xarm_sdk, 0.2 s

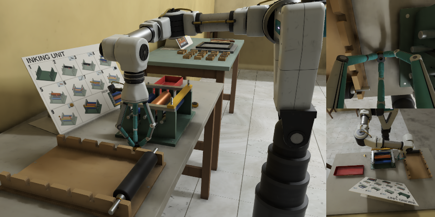R 469 91 26, 0 0 -100, -63 -78 0, 18, tips 0 -15 199, 16 4 199, -11 8 198. Camera 179 836 457, 24 -90 -37, -97 -26 0
arm.set_servo_cartesian([468.8, 91.4, 26.1, -179.9, -0.1, -39.0])
arm.set_gripper_position(87)
arm.move_thumb(0.0, -15.3, 198.6)
arm.move_index(16.4, 3.8, 199.1)
arm.move_middle(-11.1, 8.2, 198.0)

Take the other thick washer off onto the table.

arm.set_servo_cartesian([468.8, 91.2, 23.3, -180.0, -0.2, -39.0])
arm.set_gripper_position(16)
arm.move_thumb(0.0, -12.8, 198.1)
arm.move_index(13.8, 2.8, 199.1)
arm.move_middle(-8.7, 6.2, 198.0)
